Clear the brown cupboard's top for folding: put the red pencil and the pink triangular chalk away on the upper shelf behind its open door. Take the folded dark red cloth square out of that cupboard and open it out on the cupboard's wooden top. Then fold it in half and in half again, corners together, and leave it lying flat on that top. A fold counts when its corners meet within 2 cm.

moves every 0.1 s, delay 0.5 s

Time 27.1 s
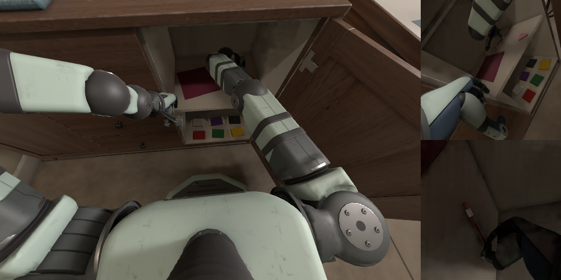C566 R539625399543590500533485593000t515532590i516544590m505537554r492535548e525570310 L468601320501600500482500402036t512494594i512428595m505463562r492466555e416511268

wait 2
R501496497500499501500t500502500m500500499r500500499
R499492495500498502500t501503499i501498499
R493487493500497505500i501497499m500500498r500500498
R485485490499495507500t501503499m500500498r500501498
R475484488499493509500i500497499
R466487486499492511500t500504499i500496499m500501499
R457491484498491513500i500496498m500501499
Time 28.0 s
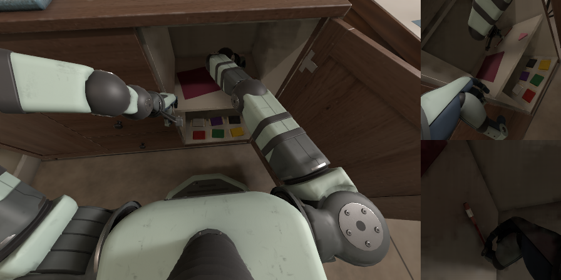C566 R539625399543590500532485593000t514533589i516543590m505537556r492535550e526569311 L468601320501600500482500402036t512494594i512428595m505463562r492466555e416511268

R452494483497491514500
R449495482497491513500t501505498i501496497e502490497
R449496483497492513500
R455497485497492512500r500500499
R462498487497493510500
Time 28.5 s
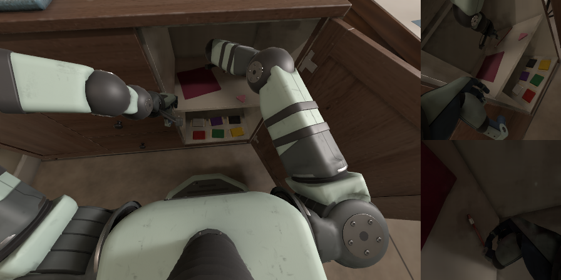C566 R529619394531595503525489596000t515534590i516542591m505537554r492536547e531550310 L468601320501600500482500402036t512494594i512428595m505463562r492466555e416511268

R474499492498495507500i500496498
R483500495499497505500
hold
R498500499
hold
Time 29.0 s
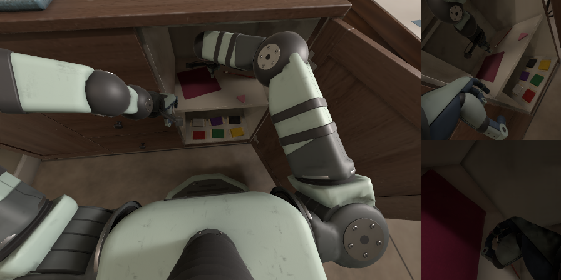C566 R502616386507600501511498599000t515534590i517542591m505538553r492536547e532543308 L468601320501600500482500402036t512494594i512428595m505463562r492466555e416511268

hold
hold
hold
R502499500
hold
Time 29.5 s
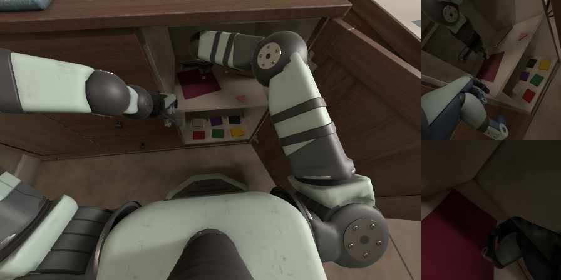C566 R494617384500600500506500600000t514534590i516542591m505538553r492536546e531543308 L468601320501600500482500402036t512494594i512428595m505463562r492466555e416511268

hold
R501499499
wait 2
Rt501503499i500497500
Rt501497505i498507509m500497508r500500501
Rt499480514i498524515m499505533r500499503
Rt494464513i501538512m499532549r500498505
Rt498463508i504534505m499547543r500498506
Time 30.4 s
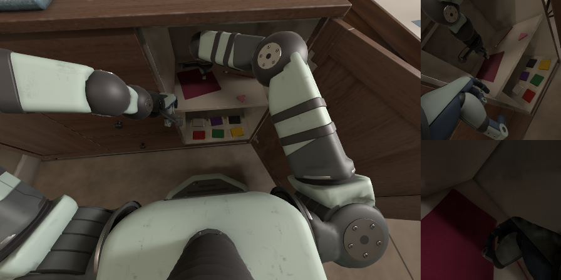C566 R494617384500600500506500600000t514534590i516542591m505538553r492536546e532543308 L468601320501600500482500402036t512494594i512428595m505463562r492466555e416511268

Rt500474500i504521499m501544520r500498506
Rt502487498i504511498m501522504r500500504
Rt500494498m501513499
Rt500497499
Ri501503499
Rm500502500 Lt500501502i501497503m500500503
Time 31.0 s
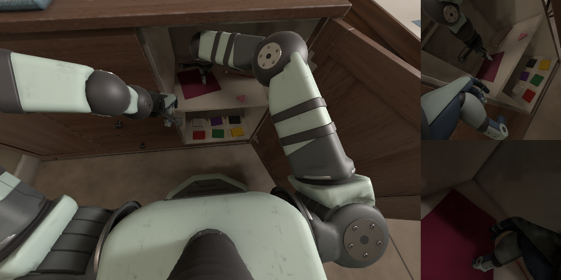C566 R494617384500600500506500600065t512498605i517582606m504570605r492534552e532543308 L468601320501600500482500402036t512494594i512428595m505463562r492466555e416511268

Lt501506507i503492508m499496519
Lt501511509i503487509m499476537
Lt502514507i506488506m500456537
Li505495502m501456523
Lt499504500i504498500m501468507
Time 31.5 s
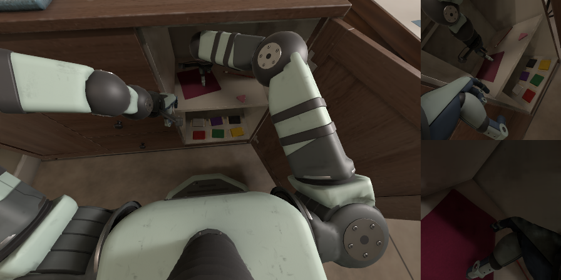C566 R494617384500600500506500600081t513490603i520588605m505589605r492534555e532543308 L468601320501600500482500402036t512494594i512428595m505463562r492466555e416511268

Lt498502500m501484501
hold
hold
Lt500501500
hold
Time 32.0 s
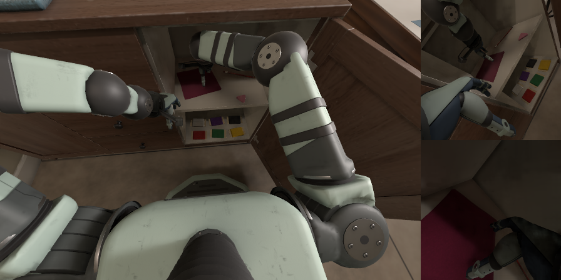C566 R494617384500600500506500600081t513490603i520589604m505589605r492534555e532543308 L468601320501600500482500402080t514509604i519413605m505421605r492466555e416511268

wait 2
R501500499t500506501i500499500m500499500
R501502499t500507501i500495501m500495500
R500505499t500509501i500492501m500492500
R499508499t500507501i500492500m500490500
R499509499t500506500i500494499m500495500
R500509499501500500500m500495500
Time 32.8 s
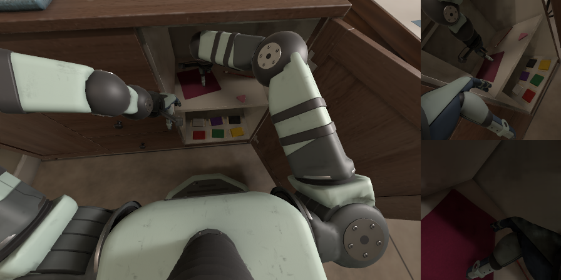C566 R494617384500600500506500600081t513490603i520589604m505589605r492534555e532543308 L468601320501600500482500402081t513511603i520411604m506411606r492466555e416511268

R500510498i500502499m500496500
R500509498t500502500m500499500
R501506499t499500500i500499500m500498500
R502503500i500498500
R502502500
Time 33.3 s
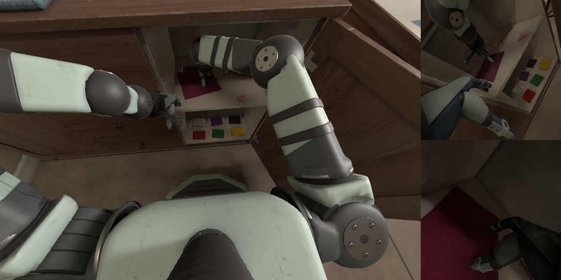C566 R494620384500600500506500600064t513501604i520576606m505580605r492534555e531545308 L468601320501600500482500402081t513511603i520411604m506411606r492466555e416511268

hold
hold
R500499499
hold
hold
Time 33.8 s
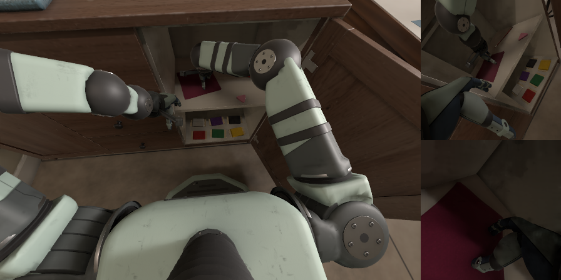C566 R494624384500600500506500600060t512503604i520576606m505576605r492534555e531547309 L468601320501600500482500402081t513511603i520411604m506411606r492466555e416511268

hold
R500499499
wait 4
R500500499
hold
R501501499
R501501500
hold
hold
hold
R501500499500499500500
R503501499500498500500
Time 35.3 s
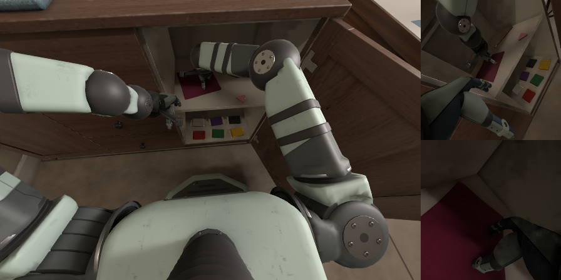C566 R494624384500600500506500600060t512503604i520576606m505576605r492534555e531547309 L468601320501600500482500402081t513511603i520411604m506411606r492466555e416511268

R505501500500495500500
R508500501499492500500i500500499
R511500502499490500500
R514500502500488500500t500501500
R515500502500487501500
R515500502500487501500
R513500502499488500500i500500501m500501501
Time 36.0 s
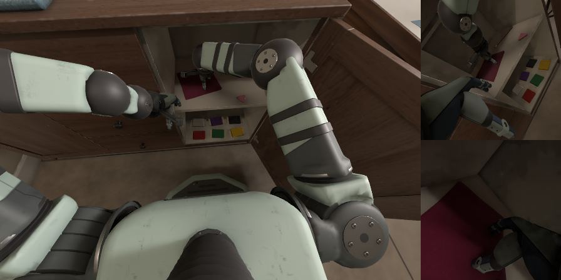C566 R495625384500600501502499600060t512503604i520576606m505575605r492534555e533547309 L468601320501600500482500402081t513511603i520411604m506411606r492466555e416511268

R512500502499489500500
R509501502500491500500
R507501501500494500500
R505501500500496500500
hold
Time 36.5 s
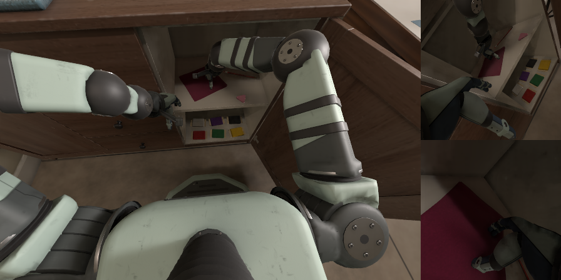C566 R501625385500600500482499598060t512503604i520576605m505575605r492534555e543544310 L468601320501600500482500402081t513511603i520411604m506411606r492466555e416511268

hold
hold
R500499499499501500500
R499497498499502500500t500503500m500499500
R497494495499504500500i500497500m500496500
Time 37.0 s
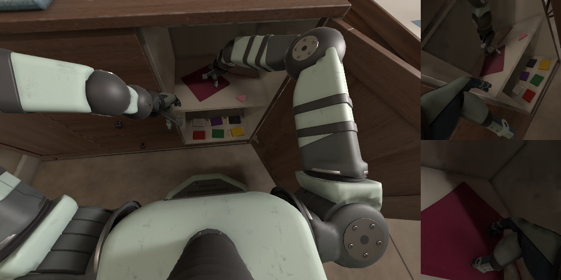C566 R505624386500600501468499595060t512503604i520576606m506576606r492534555e549543311 L468601320501600500482500402081t513511603i520411604m506411606r492466555e416511268

R494492492500506499500t500505500i500499500m500498499
R490491486500508499500t500502501i500501500
R486493481500511500500t500504500i500498500m500497500
R481496476500515500500t500505500i500494500m500495500
R478499473500516500500t500503500i500491500
R478501474500515500500t500504500i500497500m500495500
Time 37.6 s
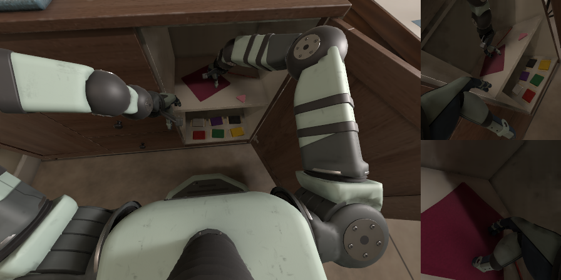C566 R505624385500600499470500595057t513505604i520575606m506575606r492534555e549542310 L468601320501600500482500402081t513511603i520411604m506411606r492466555e416511268

R482501478500513500500t500502500i500496500m500496500
R487502483500510500500t500504500i500499500m500498500
R492503488500507500500t500499500m500499500
R496503492t500502500i500498500m500499500
R498502495499502500500t500499500i500499500
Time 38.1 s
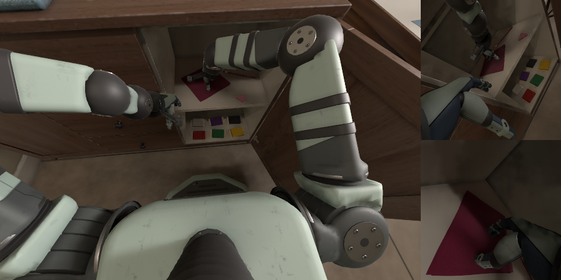C566 R496621375500600499491501600046t513511605i520569606m506570605r492534555e541538307 L468601320501600500482500402081t513511603i520411604m506411606r492466555e416511268

hold
hold
hold
R502500500501500499500
R504500501501499499500
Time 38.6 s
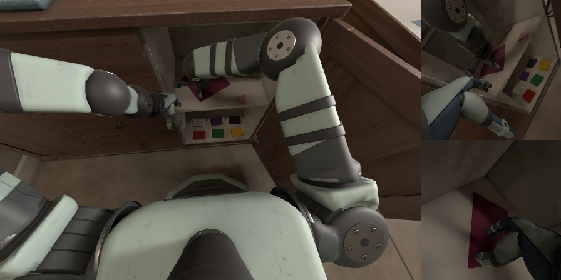C566 R490623367500600500507500600041t513513605i520566606m506566605r492534555e533538306 L468601320501600500482500402081t513511603i520411604m506411606r492466555e416511268

R505500502501499500500
R505499502
R502500501501500500500
R501501500
hold
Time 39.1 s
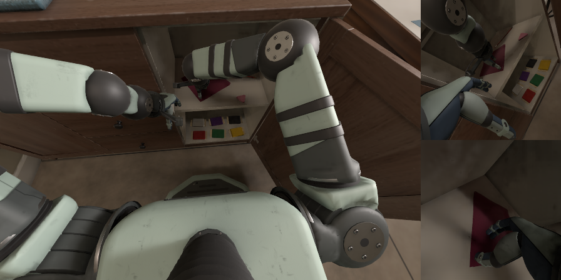C566 R490623367501600499508501600040t513513605i520566606m506566605r492534555e532538306 L468601320501600500482500402081t513511603i520411604m506411606r492466555e416511268

R501501499
R501501500
hold
hold
hold
